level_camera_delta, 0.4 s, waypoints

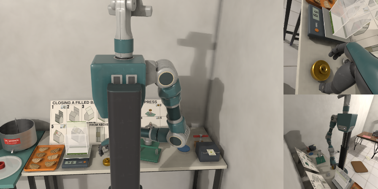R -188 877 1169, 1 100 0, -90 1 43, 72, tips 15 3 124, 24 90 125, 7 90 125, -10 41 66, -22 39 60. Base. Camera 1688, 1 38 93, 100 -2 0

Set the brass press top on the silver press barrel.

R496535495500499499496t500502500i500498500m500498500r500500499l500500500
